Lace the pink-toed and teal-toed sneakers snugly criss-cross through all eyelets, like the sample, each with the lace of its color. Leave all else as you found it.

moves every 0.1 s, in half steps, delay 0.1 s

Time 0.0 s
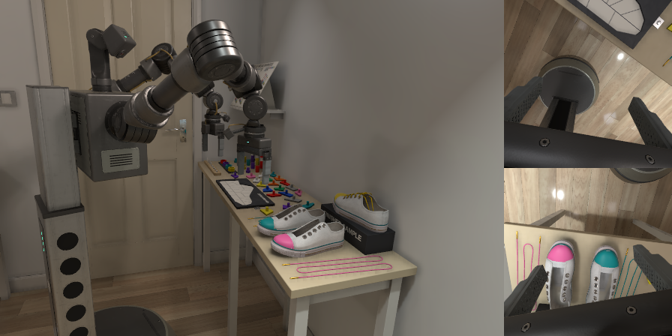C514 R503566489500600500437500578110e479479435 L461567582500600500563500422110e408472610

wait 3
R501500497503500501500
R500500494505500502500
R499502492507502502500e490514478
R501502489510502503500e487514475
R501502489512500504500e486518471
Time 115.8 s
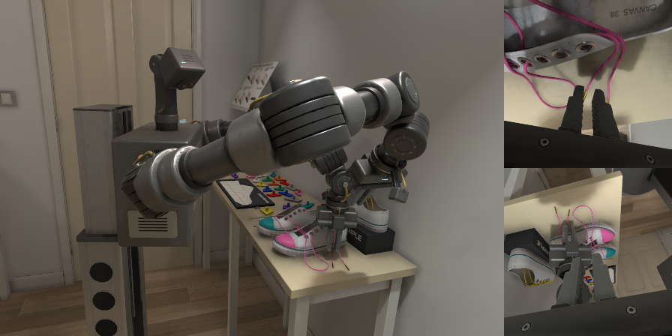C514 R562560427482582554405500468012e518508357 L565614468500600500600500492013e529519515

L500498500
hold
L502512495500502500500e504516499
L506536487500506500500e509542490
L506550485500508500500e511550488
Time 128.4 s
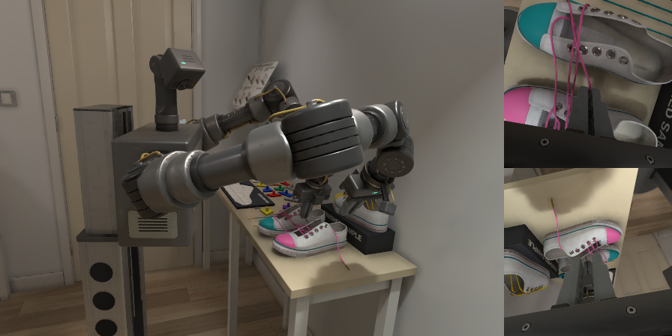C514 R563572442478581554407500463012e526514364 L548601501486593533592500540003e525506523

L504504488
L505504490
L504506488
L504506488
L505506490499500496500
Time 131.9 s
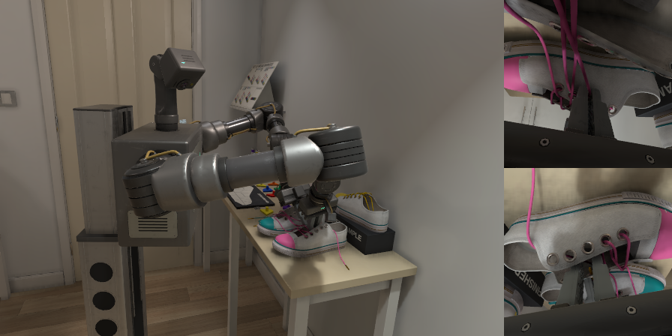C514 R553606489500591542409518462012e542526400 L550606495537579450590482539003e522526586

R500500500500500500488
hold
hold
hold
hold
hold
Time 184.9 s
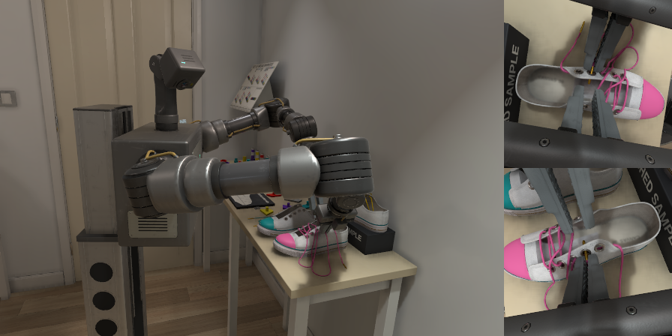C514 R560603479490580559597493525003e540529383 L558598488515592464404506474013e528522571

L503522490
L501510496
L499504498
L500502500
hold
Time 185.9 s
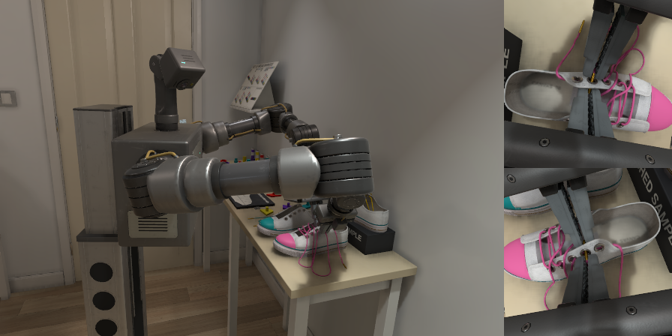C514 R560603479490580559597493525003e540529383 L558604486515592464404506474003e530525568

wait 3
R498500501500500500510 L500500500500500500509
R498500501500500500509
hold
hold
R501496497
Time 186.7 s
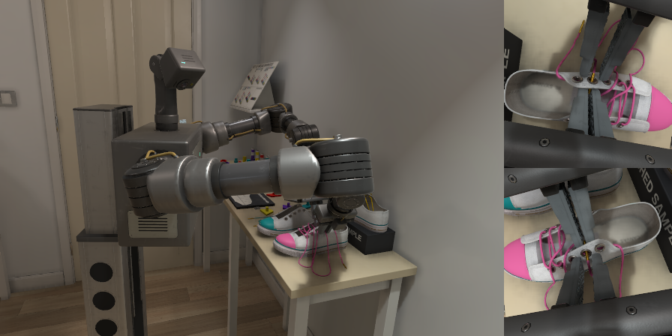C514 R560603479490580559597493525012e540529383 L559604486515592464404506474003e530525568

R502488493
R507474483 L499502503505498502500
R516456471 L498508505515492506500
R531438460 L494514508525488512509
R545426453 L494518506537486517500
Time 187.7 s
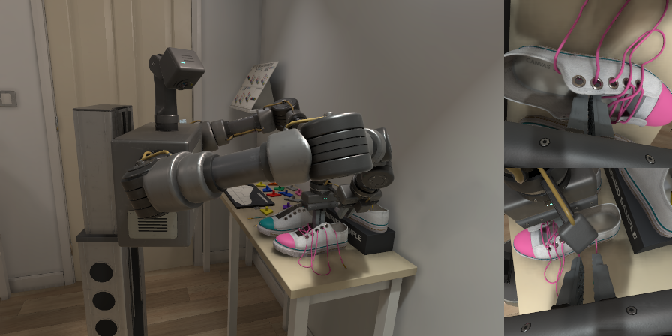C514 R571585467489580560597494525012e535519378 L558608488501600499407500463004e533520544

L501500502
L500500500
hold
hold
hold
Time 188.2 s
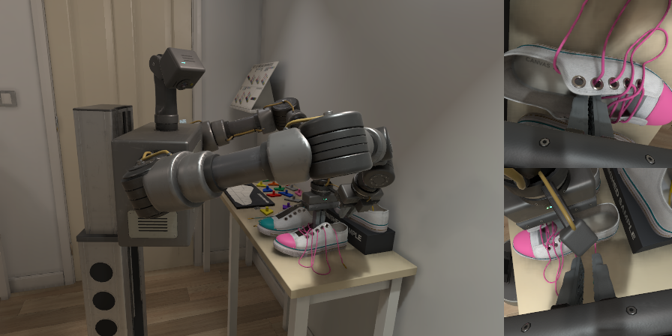C514 R571585468490580559597494525012e535519378 L558608488500600500407500463004e533520542

hold
hold
hold
hold
hold
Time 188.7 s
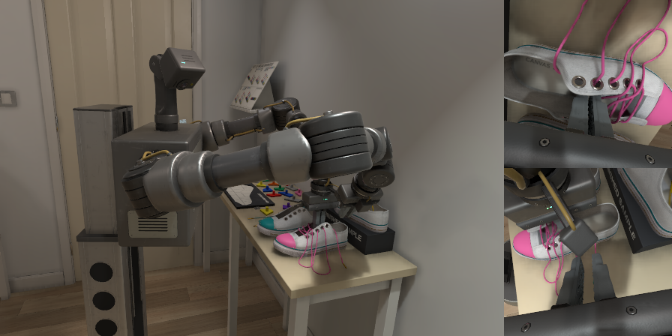C514 R571585468490580559597494525012e535519378 L558608488500600500407500463003e533520542

R498494494499512509500 L500500500500500500490
R495490485496526518500 L501500502503500501500e497490491
R493484473493546534500 L504504507515500506500e493482454
R490480463491562547500 L508506512529500511500e488478409
R490476457490572556500 L517508518539504514500e487496382
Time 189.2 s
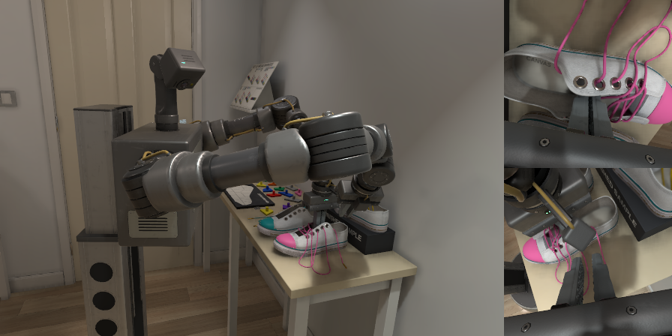C514 R570582465490580559599510504012e534519376 L558609489498600505407500463003e532518539

R489474455488576559500 L526504521541508514500e485514376
R489474455486578560500 L536500517526512508500e489520413
R488474458486578560500 L543496515506516500500e496508463
R486474460486576558500 L546492510487528494500
R489476461486576558500 L543490509475540489500
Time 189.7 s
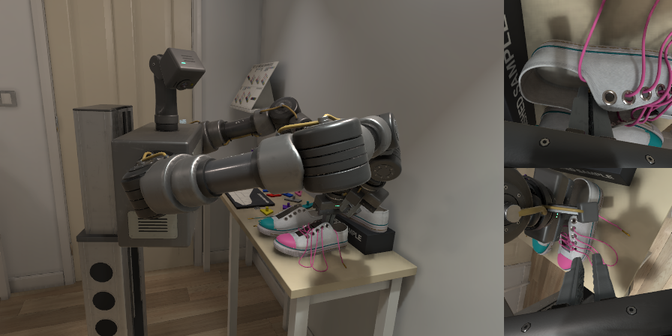C514 R567576454488580558566550445012e530520367 L566609493493596525404500472003e530520517

R490476459486576558500e483496474 L537486504470554485500
R490474457486578558500 L530486502469566483500
R487474456485576556500 L519488500483582487500
R486474458485576556500 L512490498497592491500e489468529
R487476456486576558500 L508492497510598492500e486466496
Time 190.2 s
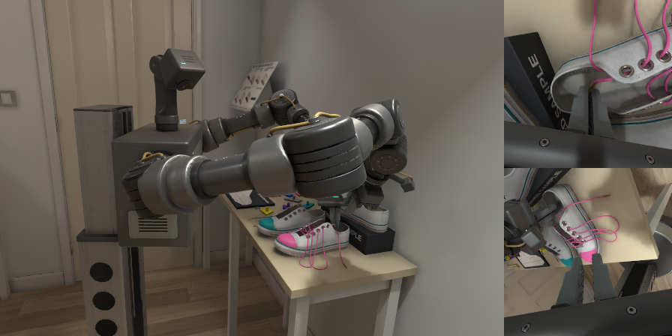C514 R564570444487581557493557418012e526520361 L573606494511599505404509525003e530514535

R489474455486578558500 L507494496515600493500e485468486
R489474455483578556500e479482482 L508496497520600495500e489480487
R488474458483578556500e473470482 L508496499521600495500e496494493
R488474460483578556500e469464483 L506496500522600497500e498496494
R489478461485574554500e472468486 L506496498524598496500e499500498
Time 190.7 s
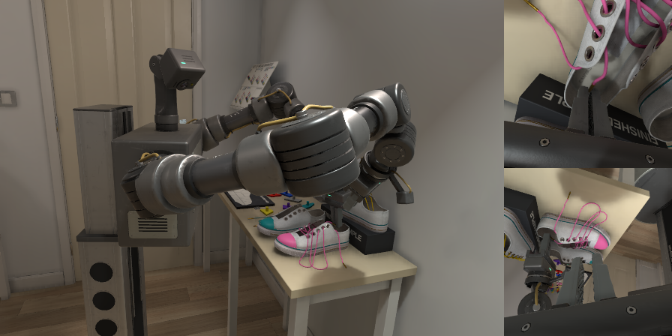C514 R562564433485581556423527441012e522517356 L575605493520598506454504589003e528508534

R492482469487556542500e480478490 L508494493525598498500
R492488477491538529500e487484494 L507494489526600502500e500500487
R496494489494520515500e492490496 L507492485527600504500e496496482
R499496496 L509492484527600504500e499502485
L508490480527598504500e495498480
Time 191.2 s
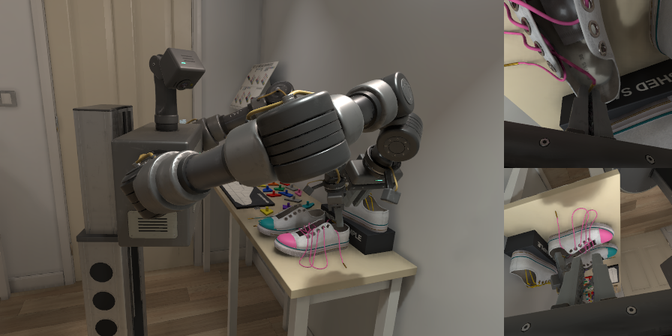C514 R560561427484582555404499473012e517512353 L577604491525597507534484593003e527507531

L509492476525592504500e499504479
L510494454519580506500e502514463
L511502433511564509500e507530453
L501524417495546510500e514542468
L488544415480536511500
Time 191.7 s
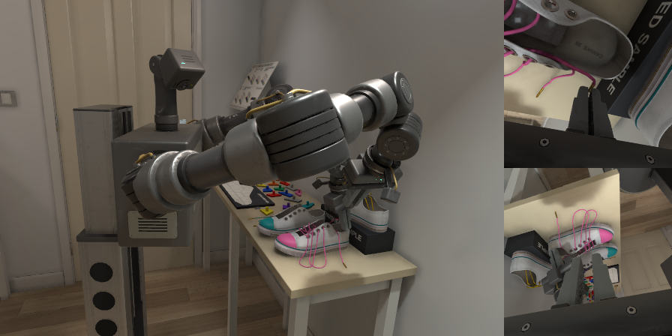C514 R560561427484582555404499473012e517512354 L579603481524597505584476548003e527510524

L472546417468538513500
L460534419467546515500
L451520417466556518500
L446514415467562515500
L444510418466564512500
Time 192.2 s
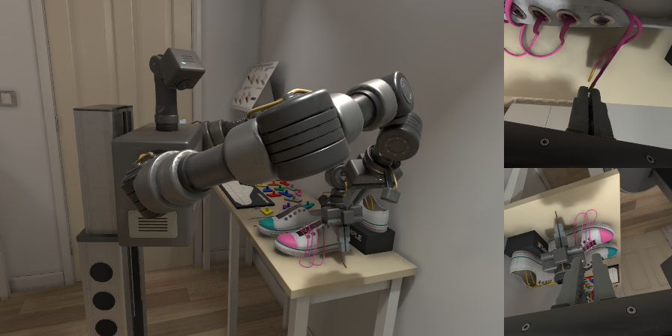C514 R560561427484582555404500473012e517512354 L571611460508597476599495516003e532519526

L446512423465562508500
L463518460477546506500
L483528499492528503500
L500534530506512498500
L507536538513504495500
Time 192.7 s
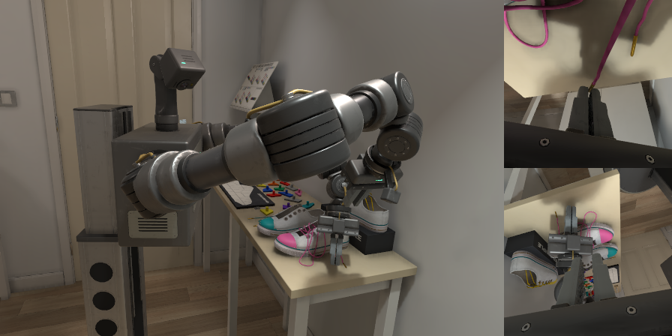C514 R560561427484582555404500473012e517512354 L562616450491591459597500478003e534527528

L507532532513500495500
L504526518512500498510
hold
L500506500502500499500
hold
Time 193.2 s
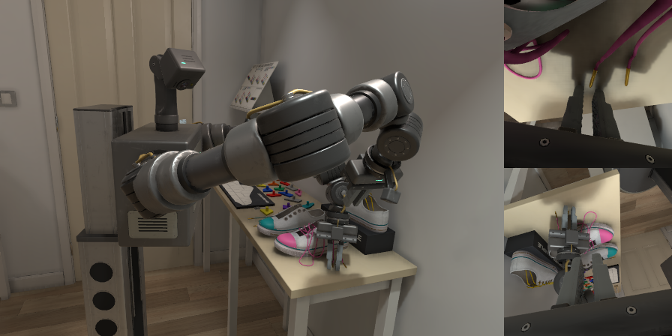C514 R560561427484582555404500473012e517512354 L563622455492594467597500477013e534529526

L499498503
L501486502
L503474501502498499500
L511462513511490501500
L520460529523478500500
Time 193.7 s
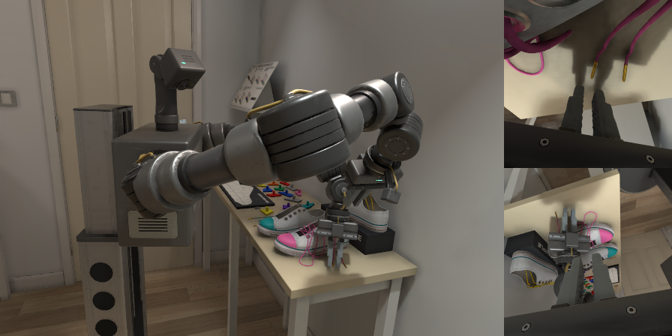C514 R560561427484582555404500473012e517512354 L564619455493594467598500478013e534527526

L540468548538464500500
L547484558548454498500e481496424
L541492552541458497500e489518430
L526496533528470497500
L513498519516486497500
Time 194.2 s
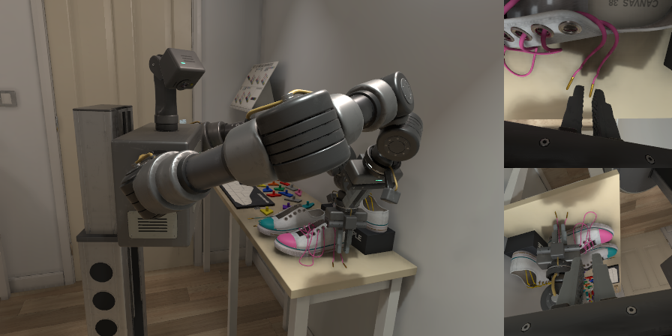C514 R560561427484582555404500473012e517512354 L572614466499600495600501508013e530523514

hold
hold
hold
hold
hold
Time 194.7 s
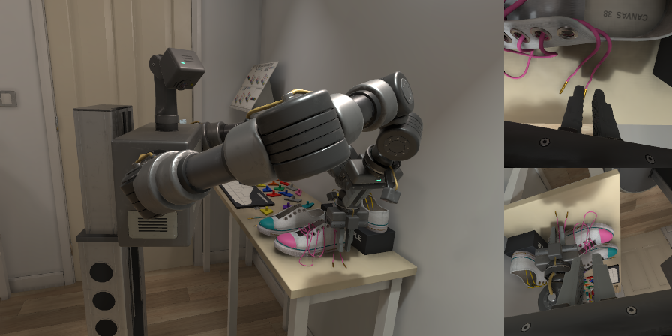C514 R560561427484582555404500473012e517512354 L574614468500600500599500512013e529524510

hold
hold
hold
hold
hold
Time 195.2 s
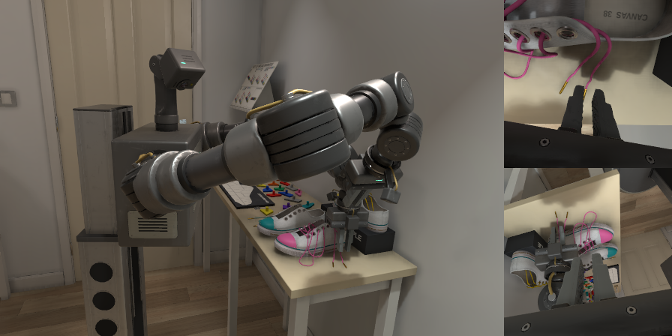C514 R560561427484582555404500473012e517512354 L574614468500600500599500512013e529524510

hold
hold
hold
hold
L501526496500502500500
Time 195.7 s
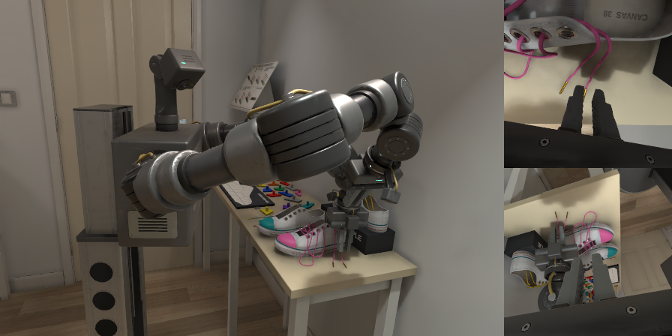C514 R560561427484582555404500473012e517512354 L573614468500600500599500512013e529524510

L501550489498504501500e509546490
L501554489e509550490
L501540496500502500500
L500522500
L498510501
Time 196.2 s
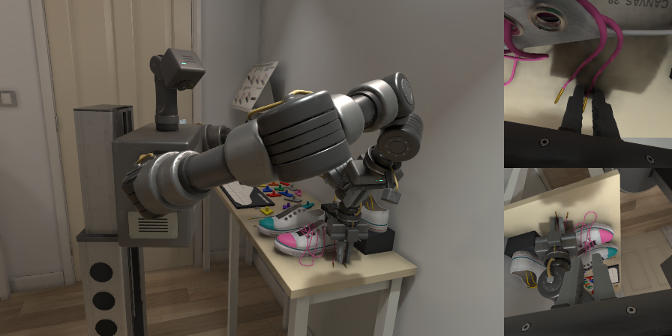C514 R560561427484582555404499473012e517512354 L574623466500600500600500510013e531532509

L500504500
hold
L500506500500500500488
hold
hold
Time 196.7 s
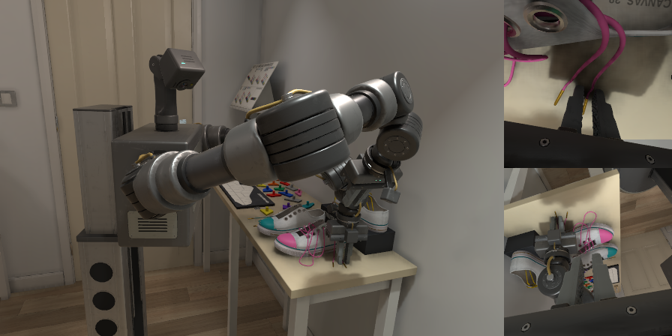C514 R560561427484582555404500473012e517512354 L573623466500600500600500509006e531532509

hold
L503504501
L501498502
L501490502500500500500
L500478500
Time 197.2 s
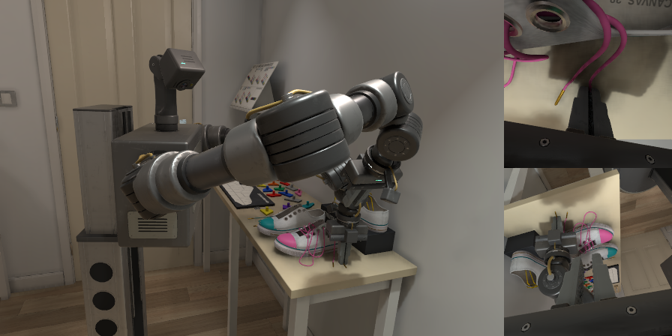C514 R560561427484582555404500473012e517512354 L574623466500600500600500510003e531532509

L500472500
L500478500
hold
hold
hold
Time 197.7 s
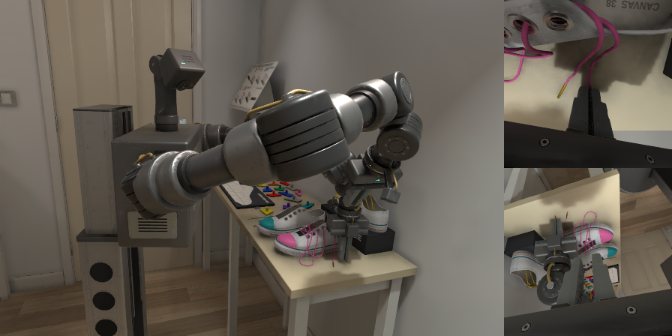C514 R560561427484582555404500473012e517512354 L574619466500600500600500509003e530529509

L498486501
R501502502 L498466505
R507510515 L496428518501494496500
R515522533502498499500 L491398535502490489500
R527540561502494499500 L483378555501484483500
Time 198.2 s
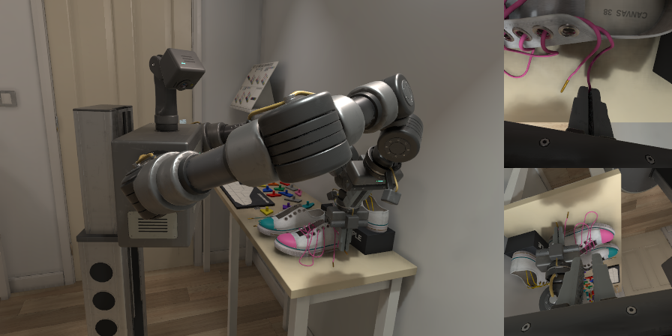C514 R561562428484582555404500472012e518512354 L573610468502600500599498512003e530525511

R535552579502492499500 L475374568496482482500
R533550573502492499500 L460384581485486488500
R526534552 L446398588475492494500
R513516525 L431408595464496500500
R503504509500500500500 L421410597458498502500
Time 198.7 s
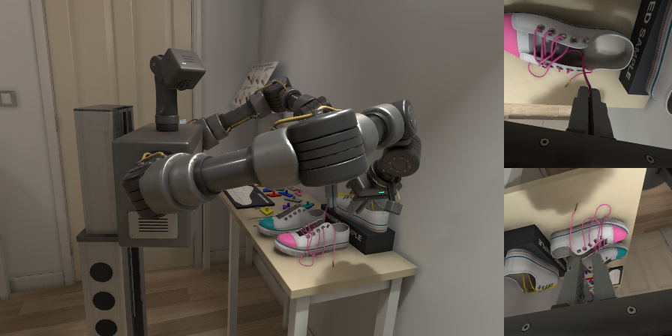C514 R568572443481581556405500467012e528517365 L564583486514599490597489523003e525503541

L418410602454500503500
L420410601454500503500
L426408599454502503500
L435402594458502500500
L447388588461502496500e385530634
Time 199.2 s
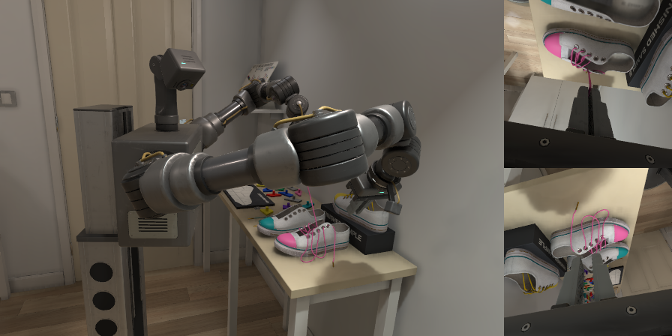C514 R568572443481581556405500467012e529518366 L546561510514588455597498526003e507503591

L459378584462500494500e388526606
L465374577464500493500e398526585
L469378576466500493500e411528566
L471378575466502493500
L472384573468502492500
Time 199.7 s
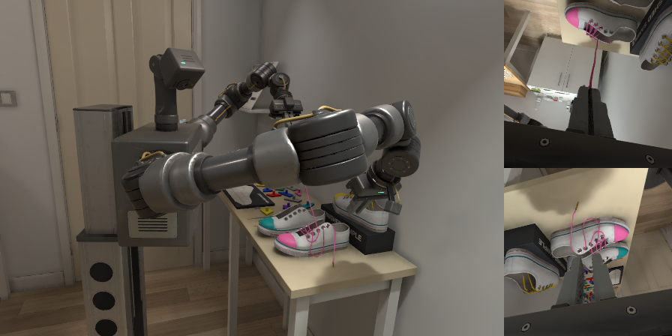C514 R568572443481581556405500467012e529517366 L536532529519570431597500526003e482510616

L476404561475502494500
L481428544482500496500
L490454527489500498500
L494474515493500498500
L498488505
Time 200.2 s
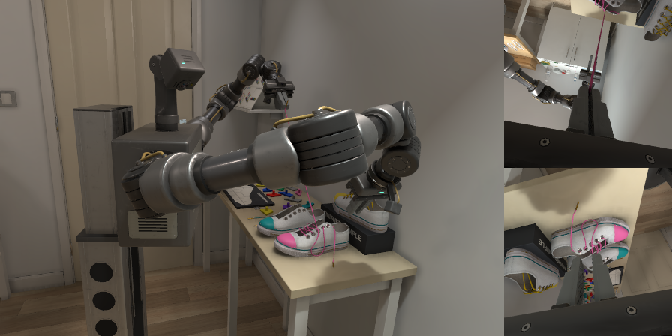C514 R568572443481581556405500467012e529517366 L532513541521556420597500526003e470514623

L499496503
hold
hold
hold
hold
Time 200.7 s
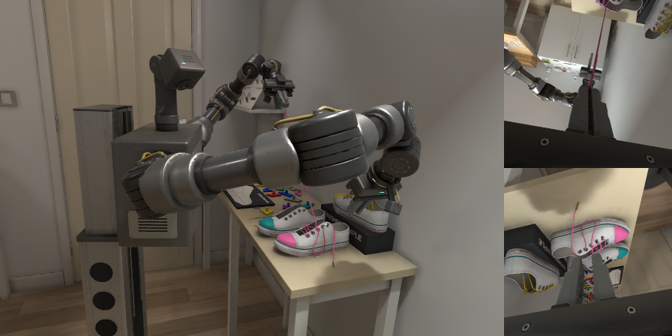C514 R568572443481581556405500467012e529517366 L532512542521556420597500526003e470514623

hold
L500522494508500504500
L502552487519500506500
L504594475533498510500
L505626466544498512500e533470474
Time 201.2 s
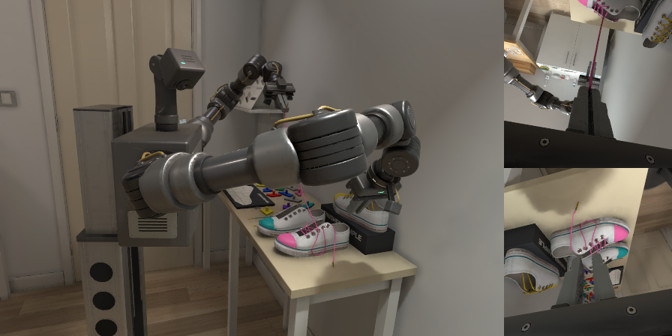C514 R568572443481581556405500467012e529517366 L532518540520562424597501526003e471513622

L505648460551496514500
L505654460554496515500
L510654456554496515500
L517650450556496515500e608456402
L529638435556496515500e626454368
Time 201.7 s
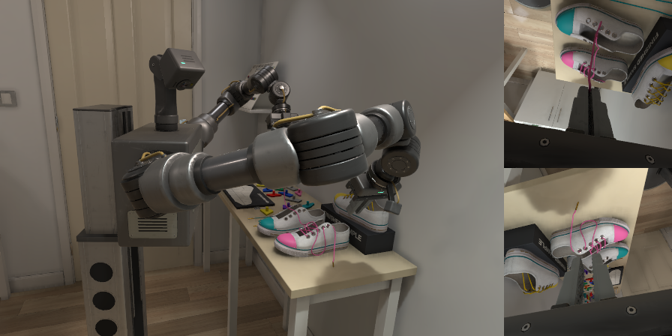C514 R568572443481581555405500468012e529517366 L534554530512590457596501529003e486506612

L537626424554496515500e633458332
L545624415555496517500e631466295
L551620415555496517500e614484271
L556608424555496517500e588498255
L560592435551498514500e562522266
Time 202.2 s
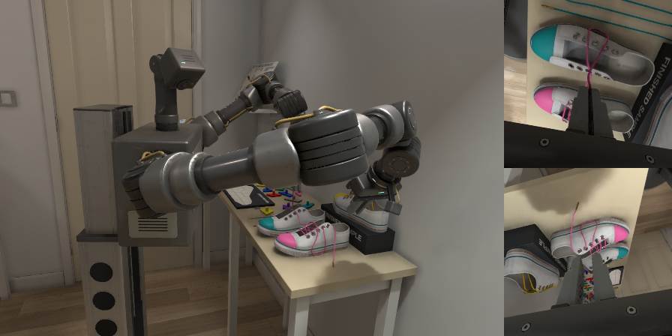C514 R568572443481581556405500468012e529517366 L544585512498600502595501532003e516497570

L553570452540500512500e538536307
L541550465528500507500e523544363
L525530481516500503500e510532418
L512520492507500502500
L505508496
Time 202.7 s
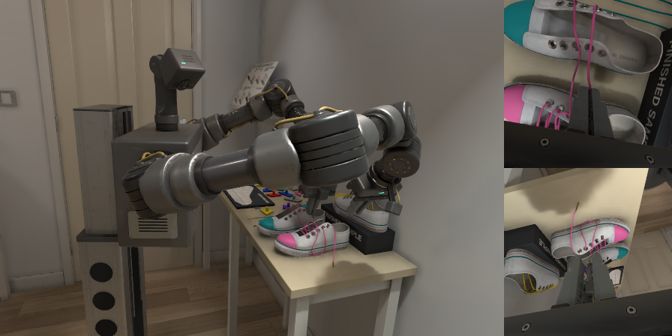C514 R568572443481581556405500467012e529517366 L554599503490595529595500533003e526505528

L501502497500500500500
hold
hold
hold
hold
L501500497500498500509
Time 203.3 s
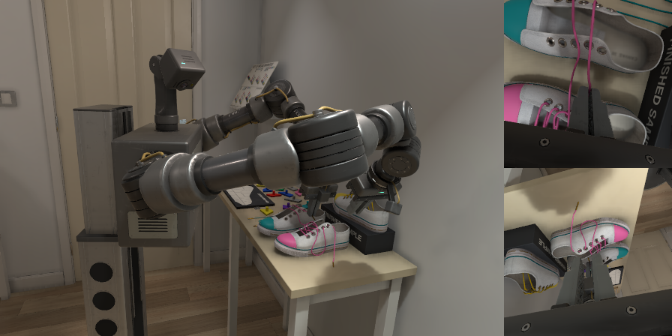C514 R568572443481581556405500467012e529517366 L554600502490595530595500533003e526506526

L502502493
L503504490
L504504488
L504504488
L504504488
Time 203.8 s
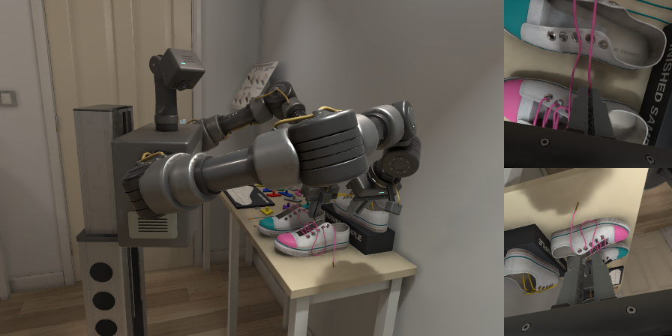C514 R568572443481581556405500467012e529518366 L555600500489595529594500533003e526507524

L504504488
L505504490497500499500
L502506493487500492500
L501508497475500483500
L500506500466502480500
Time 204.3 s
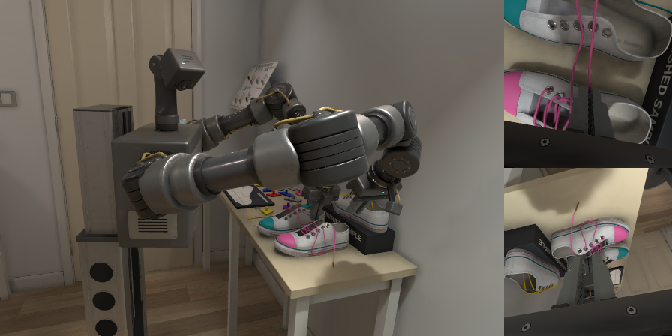C514 R568572443481581556405500467012e529517366 L556602498492597525594499533003e527508524

R498500505 L502506499463502479509
R498506513499500498500 L501504497463502479500
R496514525499500496500 L502504495463502479500
R489524548496500493500 L501502496463502479500
R482534572490500491500 L501502497463504479500
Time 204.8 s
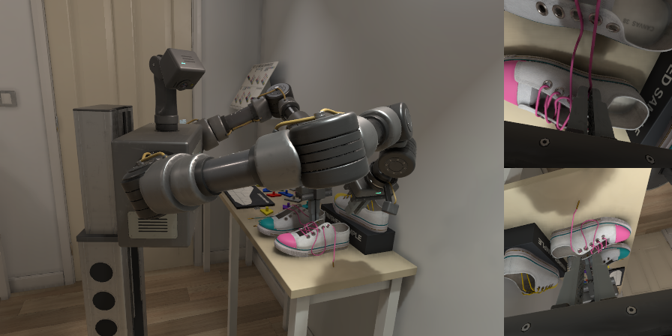C514 R568574446482582555405501468012e529518367 L556603497511599495594491533004e527508550

R478542592489500487500e528508550 L499502498463504479500
R477546599489500485500e530504562 L501502497464506481500
R475550601489502485500e531506572 L501502496463506483500
R477550601489502485500e530506583 L501502496461506486500
R479546594489502487500 L499502496461506486500
